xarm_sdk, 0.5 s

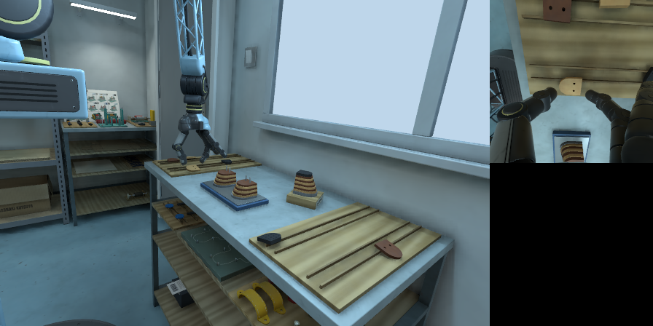R 544 266 57, 1 0 -100, 100 2 1, 52, tips 0 -39 176, 30 122 159, 0 37 178, -30 123 159. Base. Camera 134 -631 307, 57 78 -25, 81 -58 7
arm.set_servo_cartesian([543.7, 265.7, 57.2, 179.5, -0.3, 90.9])
arm.set_gripper_position(292)
arm.move_thumb(0.0, -38.9, 176.0)
arm.move_index(30.3, 122.1, 159.3)
arm.move_middle(0.0, 36.7, 178.1)
arm.move_ring(-30.3, 122.8, 158.8)
base.move(0.0, 0.0, 0.0)

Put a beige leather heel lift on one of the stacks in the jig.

arm.set_servo_cartesian([543.4, 268.7, 48.6, 179.5, -0.3, 90.9])
arm.set_gripper_position(293)
arm.move_thumb(0.0, -38.9, 175.9)
arm.move_index(30.3, 125.7, 155.8)
arm.move_middle(0.0, 36.8, 178.1)
arm.move_ring(-30.3, 125.3, 156.3)
base.move(0.1, 0.0, 0.0)
